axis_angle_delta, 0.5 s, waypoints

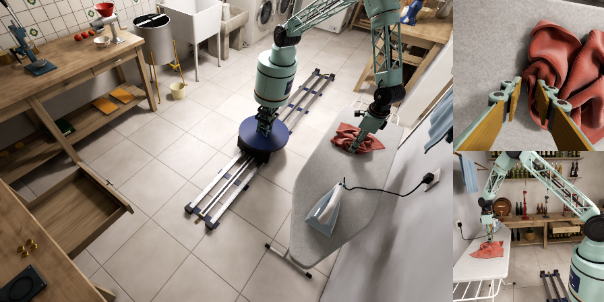R 713 -455 933, -1 1 -100, 0 100 1, 29. Base. Camera 631 -1543 1864, -37 53 -76, 81 59 2

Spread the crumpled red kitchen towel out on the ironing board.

position: 0.0 0.0 -1.3; rotation: -0.81 -0.59 0.02 0.6
base: 0.0 0.0 0.0
